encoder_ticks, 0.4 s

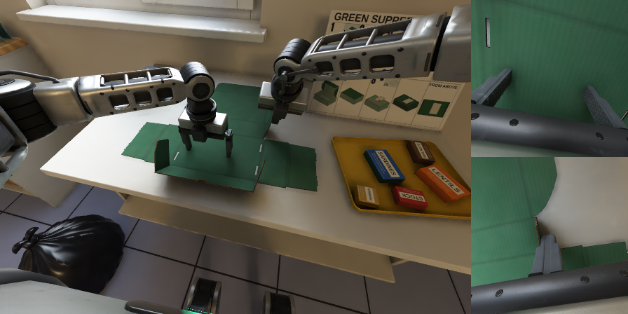R joints 102 9 -119 75 -89 57 -110, 569 -29 65, 34 3 -94, -4 -100 -5, 0. L joints 74 37 -85 94 76 -86 54, 464 151 15, 2 0 -100, -6 -100 0, 110. Torso joints 360. Base. Camera 113 13 428, 63 11 -77, 17 -99 0
3204,2154,691,2897,1031,2695,799,0,2892,2465,1077,3122,2915,1075,2666,110,360,0,0,2048

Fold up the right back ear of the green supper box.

3122,2112,732,2821,1024,2597,765,0,2876,2463,1066,3113,2906,1091,2657,110,358,0,0,2048
